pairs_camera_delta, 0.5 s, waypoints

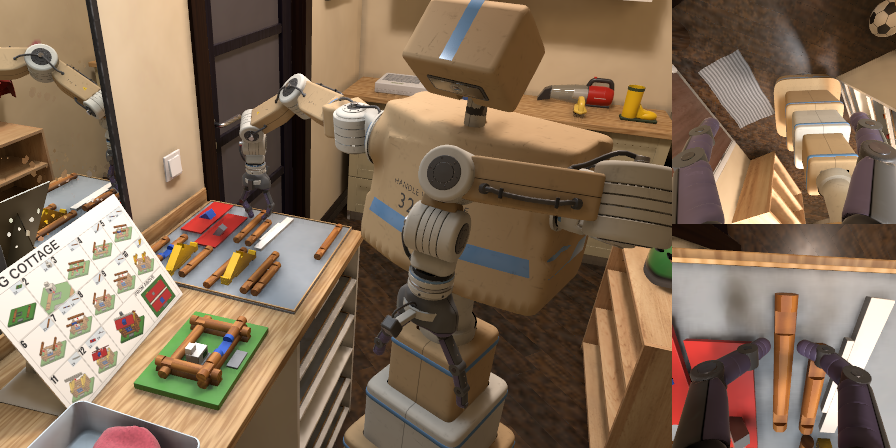R -246 -29 1734, -3 88 47, 95 18 -27, 25, tips 0 -22 146, 0 21 146. L 121 215 804, -3 88 48, -72 -35 60, 126, tips 0 75 146, 0 -74 147. Base. Camera 841, 3 -88 -48

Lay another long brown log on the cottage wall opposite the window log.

R: position x=-1 y=+9 z=+4 grip=+1 thumb thumb_x=+0 thumb_y=-1 thumb_z=+0 index index_x=+0 index_y=+0 index_z=+0 | L: position x=+0 y=+0 z=+0 rotation rx=+0.0 ry=+0.0 rz=+0.1 | base forward=+0 left=+0 turn_left=+0.0
